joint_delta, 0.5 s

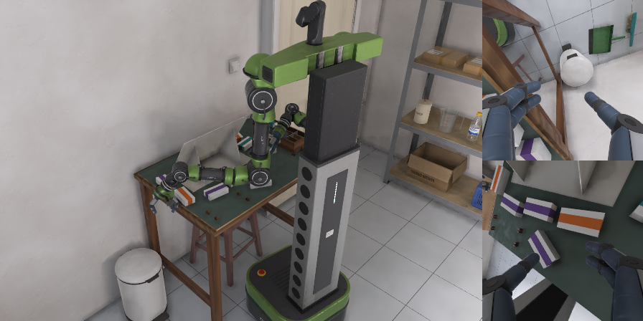R joints -12 -19 126 -110 104 -99, 299 -2 934, 6 52 -85, 57 -72 -40, 69, tips 0 -44 145, 12 42 146, -12 42 146. L joints 60 -5 105 -4 -55 -161, 309 597 829, 17 3 -98, 26 96 7, 65, tips 0 42 146, 12 -40 146, -12 -40 147. Torso joints 657. Base. Camera -1218 1221 2168, 68 -48 -55, -57 -82 0

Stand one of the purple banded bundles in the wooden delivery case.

R248409510339384208501t500500500i500500500m500500500 L500500500501500500501t500500500i500500500 B500500500
